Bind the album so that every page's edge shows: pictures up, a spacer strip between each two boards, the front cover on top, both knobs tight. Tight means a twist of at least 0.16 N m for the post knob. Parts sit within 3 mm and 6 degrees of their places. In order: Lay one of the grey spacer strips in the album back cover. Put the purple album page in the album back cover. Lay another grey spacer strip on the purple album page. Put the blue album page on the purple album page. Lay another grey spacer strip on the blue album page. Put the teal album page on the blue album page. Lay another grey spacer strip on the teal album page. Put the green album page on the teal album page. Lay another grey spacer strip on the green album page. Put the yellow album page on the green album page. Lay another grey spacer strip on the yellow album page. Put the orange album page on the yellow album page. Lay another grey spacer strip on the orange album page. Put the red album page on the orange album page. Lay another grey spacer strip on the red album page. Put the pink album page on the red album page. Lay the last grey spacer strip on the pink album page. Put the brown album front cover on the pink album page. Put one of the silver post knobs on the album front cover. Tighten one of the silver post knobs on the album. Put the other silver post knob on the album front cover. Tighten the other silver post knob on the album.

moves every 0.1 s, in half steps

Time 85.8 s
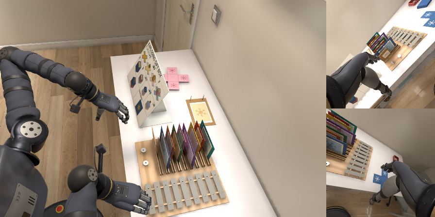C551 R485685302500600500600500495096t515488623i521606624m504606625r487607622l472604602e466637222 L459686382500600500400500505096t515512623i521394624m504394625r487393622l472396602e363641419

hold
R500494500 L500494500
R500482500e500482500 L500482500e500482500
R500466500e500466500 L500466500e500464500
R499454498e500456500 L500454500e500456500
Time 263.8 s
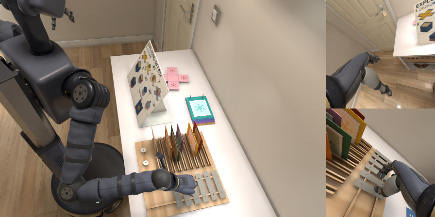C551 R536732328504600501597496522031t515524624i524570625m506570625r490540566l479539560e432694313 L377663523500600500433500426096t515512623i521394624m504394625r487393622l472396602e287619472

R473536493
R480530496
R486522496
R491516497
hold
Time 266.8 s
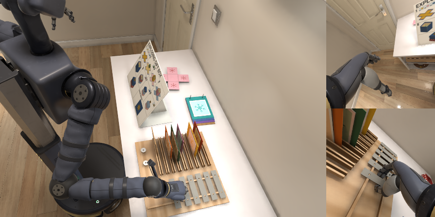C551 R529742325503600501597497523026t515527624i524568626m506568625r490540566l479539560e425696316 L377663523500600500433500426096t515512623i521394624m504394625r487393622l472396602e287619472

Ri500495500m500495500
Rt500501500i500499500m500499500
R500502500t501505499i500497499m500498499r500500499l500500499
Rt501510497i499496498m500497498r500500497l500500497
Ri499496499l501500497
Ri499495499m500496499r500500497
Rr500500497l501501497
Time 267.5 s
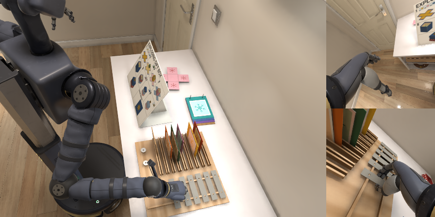C551 R529743325503600501597497523022t515529624i524566625m507566625r491540563l480539557e425696316 L377663523500600500433500426096t515512623i521394624m504394625r487393622l472396602e287619472

hold
Rr500500497l500500498
Rr500500497l500500498
hold
hold
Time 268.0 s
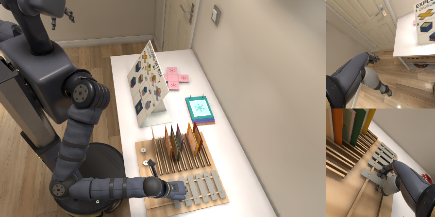C551 R529743325503600501597497523022t515529624i524566625m507566625r491540558l479540553e425696316 L377663523500600500433500426096t515512623i521394624m504394625r487393622l472396602e287619472

R502494501r499501498l500501499
R505486503
R511478503
R518472503r500502499l500501499
R530470504500498500500
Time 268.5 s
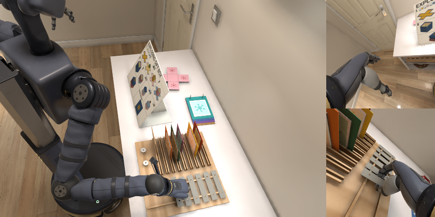C551 R532738326503600501597497523022t515529624i524566625m507566625r490541557l478541552e427695314 L377663523500600500433500426096t515512623i521394624m504394625r487393622l472396602e287619472

R544474508
R562476513500498500500
R576478517500498500500
R587480520499498498500
R590482521499496498500
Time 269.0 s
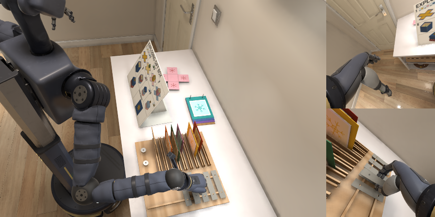C551 R551732330503600501597496525022t515529624i524566625m507566625r490542556l478541551e446694311 L377663523500600500433500426096t515512623i521394624m504394625r487393622l472396602e287619472

R592480521500496500500
R590478523500494500500
R588480528499488498500
R581482534499480498500
R565486537500472500500
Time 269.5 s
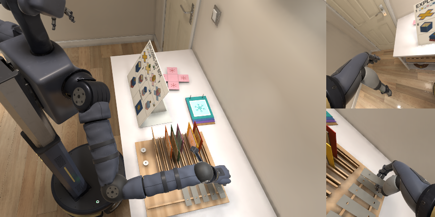C551 R574727338503600502593497537022t515529624i524566625m507566625r490542556l478541551e471690312 L377663523500600500433500426096t515512623i521394624m504394625r487393622l472396602e287619472

R551490537500468500500
R542492537499468498500
R542490536501466498500
R542490536501466498500
R542492536500466500500
